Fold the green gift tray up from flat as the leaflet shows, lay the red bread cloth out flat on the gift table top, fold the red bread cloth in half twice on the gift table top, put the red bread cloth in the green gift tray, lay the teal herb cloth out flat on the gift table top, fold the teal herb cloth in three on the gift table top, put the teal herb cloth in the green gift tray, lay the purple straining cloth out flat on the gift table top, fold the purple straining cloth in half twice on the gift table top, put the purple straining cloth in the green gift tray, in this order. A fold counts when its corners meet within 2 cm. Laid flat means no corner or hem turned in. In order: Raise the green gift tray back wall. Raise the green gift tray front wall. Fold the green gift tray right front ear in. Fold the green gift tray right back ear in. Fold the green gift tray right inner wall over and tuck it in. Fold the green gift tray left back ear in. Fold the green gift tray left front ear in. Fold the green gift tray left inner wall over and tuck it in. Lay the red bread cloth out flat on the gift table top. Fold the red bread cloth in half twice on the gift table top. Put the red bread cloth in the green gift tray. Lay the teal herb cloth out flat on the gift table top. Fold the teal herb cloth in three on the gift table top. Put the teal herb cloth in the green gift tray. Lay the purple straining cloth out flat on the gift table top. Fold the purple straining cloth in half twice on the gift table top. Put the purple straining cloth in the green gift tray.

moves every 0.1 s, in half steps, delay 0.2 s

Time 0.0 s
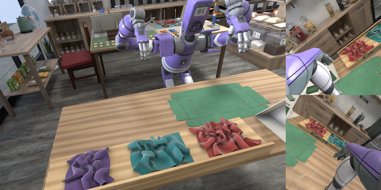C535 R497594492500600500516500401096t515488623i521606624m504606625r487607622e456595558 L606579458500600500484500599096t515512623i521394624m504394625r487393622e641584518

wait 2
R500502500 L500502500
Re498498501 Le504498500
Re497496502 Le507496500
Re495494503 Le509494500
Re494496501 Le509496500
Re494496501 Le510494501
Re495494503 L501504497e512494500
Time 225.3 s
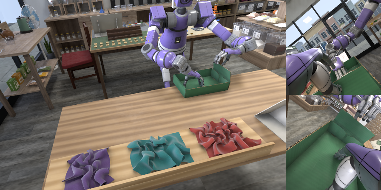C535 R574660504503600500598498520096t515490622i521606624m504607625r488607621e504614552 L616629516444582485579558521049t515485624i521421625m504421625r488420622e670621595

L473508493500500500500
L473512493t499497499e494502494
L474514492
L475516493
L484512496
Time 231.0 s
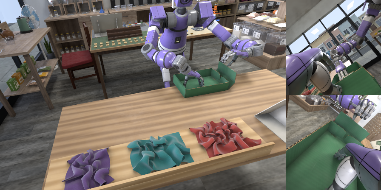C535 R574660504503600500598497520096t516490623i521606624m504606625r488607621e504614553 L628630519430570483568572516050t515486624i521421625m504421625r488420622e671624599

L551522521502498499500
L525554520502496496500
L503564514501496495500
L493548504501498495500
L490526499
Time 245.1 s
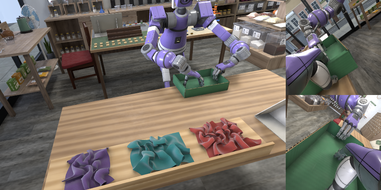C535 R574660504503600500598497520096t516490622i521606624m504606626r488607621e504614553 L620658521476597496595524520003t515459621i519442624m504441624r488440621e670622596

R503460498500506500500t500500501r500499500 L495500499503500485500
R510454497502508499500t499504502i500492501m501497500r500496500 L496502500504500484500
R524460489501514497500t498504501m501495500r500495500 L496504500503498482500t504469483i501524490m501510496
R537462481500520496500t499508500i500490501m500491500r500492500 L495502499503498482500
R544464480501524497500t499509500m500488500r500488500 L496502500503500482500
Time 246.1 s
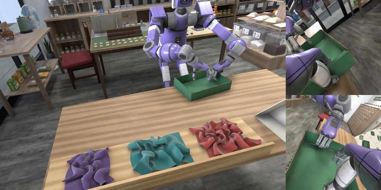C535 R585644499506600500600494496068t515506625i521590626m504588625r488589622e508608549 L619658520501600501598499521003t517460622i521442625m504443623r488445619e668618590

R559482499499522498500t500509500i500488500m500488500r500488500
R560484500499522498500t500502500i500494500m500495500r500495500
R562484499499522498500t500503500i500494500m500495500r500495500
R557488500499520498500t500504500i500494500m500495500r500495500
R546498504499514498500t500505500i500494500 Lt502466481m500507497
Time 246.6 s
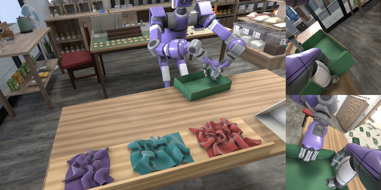C535 R599638497507600499597493475034t515521625i521571626m504569625r488570622e517605546 L619658520501600501598498520003t517460622i520442624m505443623r488445619e668618589

R538506506499510498500t500506500i500494500m500495500r500495500
R536510507499508498500t500506500i500494500m500495500r500495500
R536512507500506500500t500506500i500494500m500495500r500495500
R536512507500506500500t500506500i500493500m500495500r500495500
R536512507500508500500t500506500i500493500m500495500r500495500
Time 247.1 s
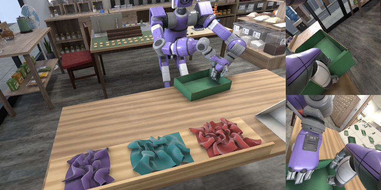C535 R612637497508600497592492462021t515526625i521563626m504562625r488564622e525605546 L619658520501600501598498520003t517460622i520442624m504443623r488445619e668618589

R536512507498508501500t500506500i500493500m500495500r500495500
R531508505t500506500m500494500r500495500
R518504503500502500500t500506500m500495500r500495500
Rt500506499i500498499r500496500
Rt500508498i499495498m500497499 Lt501467481
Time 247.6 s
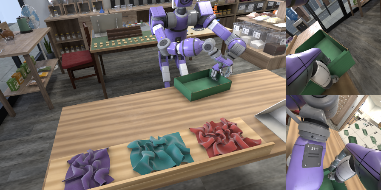C535 R622640499507600496589492456003t515535625i521553626m504555626r488556622e533606547 L619658520501600501598498520003t517460622i520441624m504443623r488445619e668618589

Rt501518493i499490495m500495497
Rt504534482i498480490m501490494
Rt507540475i498475486m501488493
R503504501500498500500m501489494
R510506501500492500500t507535477
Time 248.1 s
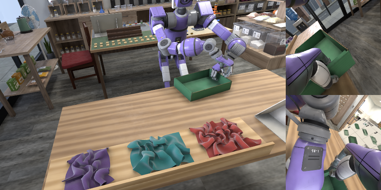C535 R623640500507600497589492456000t514543624i521551625m504549624r488551622e534606547 L619658520501600501598498520003t517460622i520441624m504443623r488445619e668618590

R514508501500488500500i497474486
R513508499499488498500
R508512498499492498500
R504516500500496500500t505533479i497475487m498490494
R500514500e500498500
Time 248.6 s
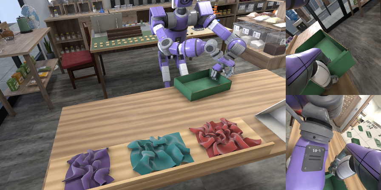C535 R625642500508600497592492461000t515547622i522552626m507549625r488551622e536606547 L619658520501600501598498520003t517460622i520441624m504443623r488445619e668618590

R499512498
R499510498t505534478i497473486
R500512500t505534477
R500516500 Lt500467481r500501500
R500518500t505533479i497474486
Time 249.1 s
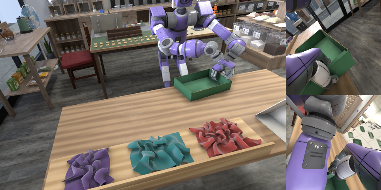C535 R626644500508600497593491464000t516547622i522552626m507548624r488551622e537606548 L619658520502600501598498521003t517460622i520441624m504443623r488445619e668618590

Rt505534478
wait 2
Ri497474486 Lt499470484i499523489m501506498
Lt497477489i500519492m500503499r500501500
Lt496482492i499516493m500502499r500499500
Lt495485494i497515494m500501500
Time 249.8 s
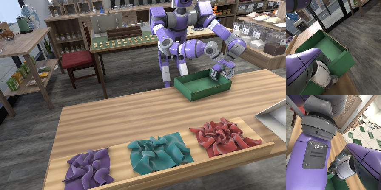C535 R626644500509600497593491464000t516547622i522552626m507548624r488551622e537606548 L619658521502600500598498521003t516460622i520441625m504443624r488445620e668618590

L501506502500502500500t495487495i497513495m500500501r500499501
R499518498 Lt495489496i499511496m500499501r500499501
Lt496490496i501510497
Lt496491497i501509497
Lt500491497m500502498
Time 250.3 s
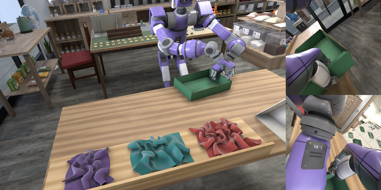C535 R626644500509600497593491464000t516547622i522552626m507548624r488551622e537606548 L618658521502600500598498520005t515461623i519441624m504442625r488443620e668618590

R498520501
R499522498 Lt499491497i500508497m500502499
R499524498 Lt498492497m500501500
R497526499
R497528499
hold
R499530498
hold
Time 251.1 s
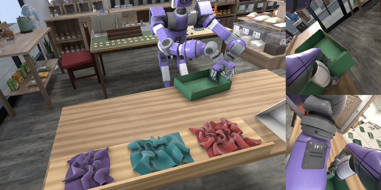C535 R626644500509600496593490464000t516547622i522552626m507548624r488551622e537606548 L618658521502600500598498520005t515462623i520441625m504442624r488443621e668618590

hold
hold
R497510499 L502504499t499481492i500513495m500503498r500501500
R497492499 L501502497t502468483i499521490m500507496r500503499
R501474502 L499500498t503465480i499524489m500509496r500504499
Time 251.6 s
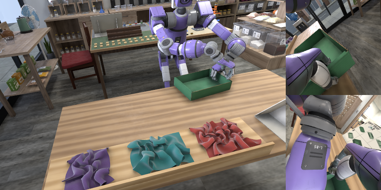C535 R626644500509600496593490464000t516547622i522552626m507548624r488551622e537606548 L618658521502600500598498520005t515462623i520441625m504442624r488443621e668618590

R498456501t505533479 L498498501t502465480i496525488
R476460498498508497500t503524487i498481491m497494496r500501500 Li493522489r501507497
R453468490495518491500t501508497i499492496m497499499r500502500 L498496501i497522489
R439476486495522491500t500489502i500507500m498510501r500509500 L497498499
R439474486497522490500t501493502i500501499m500506501r500502500 L499498498
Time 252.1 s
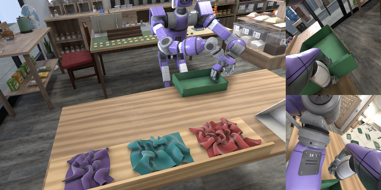C535 R624637500509600496592490462000t515547622i521552626m507548624r488551622e534604547 L618658521502600500598498520003t515461623i522444624m504442624r488442621e668618590

R439476486497524490500t500488502i500506500m500509501r500506500e432506502 L503500498
R439478486495522491500t500495501i500502500m500503501r500501500 L503500498500502500500
R430480487492522491500t500491500i500508500m500508500r500507500 Lt505465480i501522489r500505498
R426484487492522491500t500497500i500502500m500502500r500502500 L499500498
R423488486492524493500t500493500i500507500m500507500r500507500
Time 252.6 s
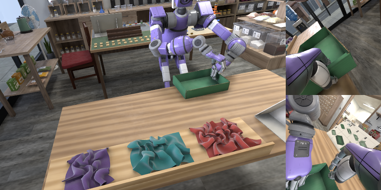C535 R610631496516598490582481445004t515537624i521557625m504557625r488558622e516606547 L618657520501600500598498520003t513461623i519443624m503443624r488443621e668618589

R422488485492524493500t500498500i500502500m500502500r500502500
R422488485491522492500t500493500i500507500m500508500r500507500 L502502499
R422488485491522492500t500498500i500502500m500502500r500502500 L502500499500502500500
R423488486492524493500t500493500i500507500m500507500r500507500e441502527
R423486486492524493500t500498500i500502500m500501500r500502500 L501500497
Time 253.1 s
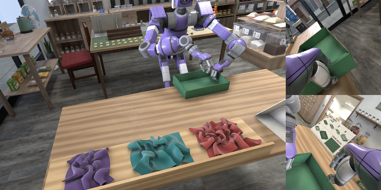C535 R588626491520595477565469430020t515530624i521564625m504564625r488565622e498610552 L618658520501600500598499519003t513461623i519443624m503443624r488443621e668618589

R423488486492522493500t500493500i500507500m500507500r500507500
R426490487491522492500t500498500i500502500m500502500r500502500
R436490488489524493500t500493500i500507500m500507500r500507500 L500500500500502500500
R447494489487524494500t500498500i500502500m500502500r500502500 L502500499
R456496488486524496500t500493500i500506500m500507500r500507500 Lt506465480m501508497r501506498
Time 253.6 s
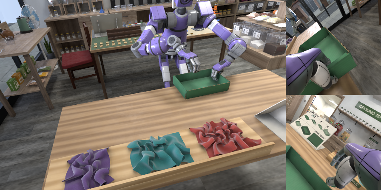C535 R569623488521592466548460422033t515523624i521571626m504571625r488572622e484611561 L619658520501600500598499518003t514461623i519443624m503443624r488443621e667618589

R458496487486522496500t500498500i500501500m500501500r500501500
R457498490486522496500t500494500i500505500m500505500r500505500
R457496490485524495500t500498500i500502500m500501500r500501500 L502500499
R456496488485524495500t500495500i500505500m500504500r500504500e489514518
R459496489486522496500m500503500e491510517
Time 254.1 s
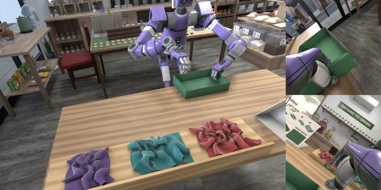C535 R555621484517585451528448420045t515517624i521577626m504577625r488578622e479616567 L619658519501600500598499517003t514461623i519443624m504443624r488444621e667618588

R474500494490514499500e496508509
R492500498
L500500500
hold
hold
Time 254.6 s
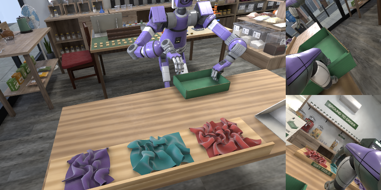C535 R546620482510579439513438422055t515512624i521582626m504582625r488582622e477618570 L619658519501600500599499517003t514461623i519443624m504443624r488444621e667618588

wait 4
B504500500
B515500500
B530500500
L501504495t507464480m501507497r500507497 B544500500
B554500500
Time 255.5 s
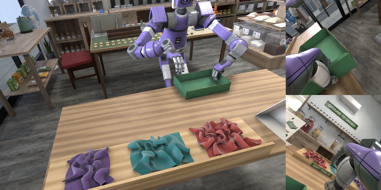C535 R546619480510578439513438423055t515512624i521582626m504582625r488582622e477618568 L619657518501600500599499517003t514461623i519443624m504443624r488444621e668618586

B559500500
B557500500
B550500500
B539500500
B526500500
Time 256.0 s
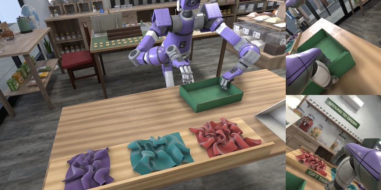C535 R551620448510579439513439422055t515512624i521582626m504582625r488582622e482618540 L624658487501600501599499517003t515461623i519442625m505443624r487445621e672618559

hold
hold
hold
hold
hold
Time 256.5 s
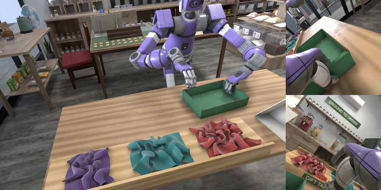C535 R552620440510579439513438422055t515512624i521582626m504582625r488582622e483618528 L626657478501600501599499517003t515460623i519442625m505443624r487445620e674618547

hold
hold
hold
L501500502t502481492i500512496m500504499r501503499
L501498502t499500500i500501500m500501500r500500501
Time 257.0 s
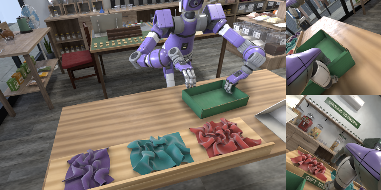C535 R552620440510579439513438422055t515512624i521582626m504582625r488582622e483618529 L626657478501600500599499517003t516460623i519442625m505443624r487445620e674618547

L502498503t500501500i500499500m500499500r500499500
L502492503t500499500i500501500m500500499r500500499
L499466503t500499499i500500499m500499499r500499499
L500440500t500500499i500499500m500499500r500498500
R500502500 L501436497500492500500t500508499i500492499m500492500r500491501
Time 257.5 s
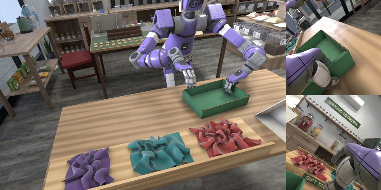C535 R552620440510579439513438422055t515512624i521582626m504582625r488582622e483618529 L626657479501600500599499517007t515463623i519440625m505442625r487445621e675618547

Rt500501500i500499500m500499500 L501446495499484503500t500517501i501485500m500487501r500489501
R503504501500494500500 L501454495499482503500t500518501i501485500m500486501r500485501
R505506501499488498500i500498500m500498500r500499500 L500456493499480503500t500505501i501498501m500497501r500495500
R506506503499486498500t501505500i500498500m500499500 L499468487499474503500t500503500i501499500m500497500r500493500
R506506503497486499500t500502500m500498500r500498500 L499480478498468504500i501501500
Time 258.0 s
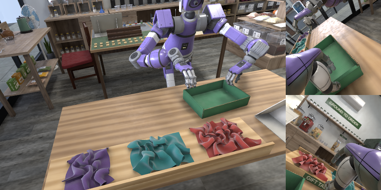C535 R553621440512579439515438423054t515513624i521581626m504581625r488582622e483618529 L626641478500600500596500528037t515479624i520425625m505428625r487430622e677613546

R506508503497486499500t501505500i500498500 L499490473498464504500
R506510503500486500500t500499500i500499500m500499500r500498500 L498490471498464504500
R506508503500486500500t500499500i500499500m500499500 L496490472498464504500
R506506503499486498500t500499500r500498500 L497490474497464502500r500501500
R506508503499486498500t500505500i500497500m500499500 L497490474497462502500t500496500i500502500m500501500
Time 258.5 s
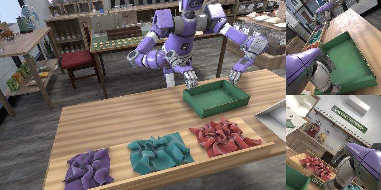C535 R555623441520578440524437426048t515516624i521579626m504579625r488579622e480617531 L626636472497600498583503555038t515480624i521426625m505427625r487426621e678612547

R505508501499486498500t500502500i500498500m500498500r500498500 L497488474498462504500t500499501i500501500
R505508501497486499500t500506500i500496500 L497488474498464504500t500496500i500502500
R508508502497486499500t500499500i500499500m500498500r500498500 L496488472495464503500t500501500i499500500
R506508503500486500500t500499500 L497490474497464502500t500501500e495498491
R505508501500486500500t500499500i500499500m500498500 L497492474497464502500r500501500e491496489
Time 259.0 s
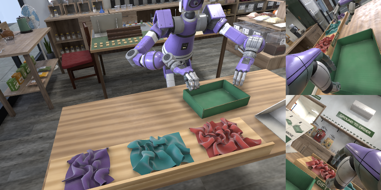C535 R557625442528577442533436431042t515519624i521576626m504577625r488577622e477615533 L625633464496600494559507581034t515477624i521428625m505428625r487427621e677613546

R505508501499488498500i500499500 L500496475498464501500
R508508502499486498500t500502500i500498500m500498500r500498500 L500498475498464501500i501500500
R506508503499486498500t500505500i500497500 L499500478500464500500
R505506501497486499500t500502500i500499500m500498500 L499500478500464500500
R506508503497486499500t500503500i500497500 L501500477499464498500t500495500i500502500m500501500
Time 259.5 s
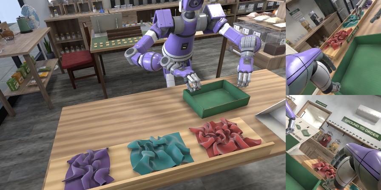C535 R559627442536576446541435436040t515519624i521574626m504574625r488575622e475612533 L624632457497600491529509595036t515478624i521428625m505428625r487428621e673613543

R506508503499486498500t500499500i500499500m499500500r500498500 L500500475499464498500t500499500i500501500r500501500
R505508501500486500500t499500500m500499500 L498500476500464500500t500495499i500502500
R505506501500486500500t500499500m499500500 L498502476500464500500t500501500i500499500m499500500
R506506503499486498500t500505499i500497499m500499499 L501502477499464498500i500500501m499501500
R506506503499488498500t500501500i500499500m500499500 L501500477499464498500i500499500m500499500
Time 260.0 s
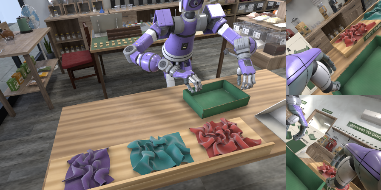C535 R561629443543575450549434443036t515521624i521572626m504573625r488573622e474608532 L624632451499600491495509599031t515475624i521430625m505429625r487428621e666613537

R503504501 L498500476500464500500i500501500m500501500
R500502500500498500500i500502500 L499500478500466500500
Ri500501500 L499498487499478498500
R500500500
hold
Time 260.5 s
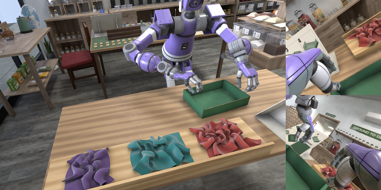C535 R562630444547574452552433447034t515522624i521571625m504572625r488572622e473604530 L624632445502600491466509594032t515477624i521429625m504429625r487429621e657612530

hold
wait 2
B501498500
B504494500
B509487500
B515480501
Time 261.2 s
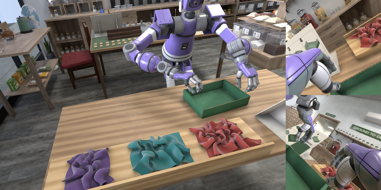C535 R562630444547574452552433447034t515522624i521571625m504572625r488572622e473603530 L624632445503600491463510592032t515477624i521430625m504430625r487429621e655612530

B520474501
L498502497 B523470501
B524468501
B526466501
B525466501
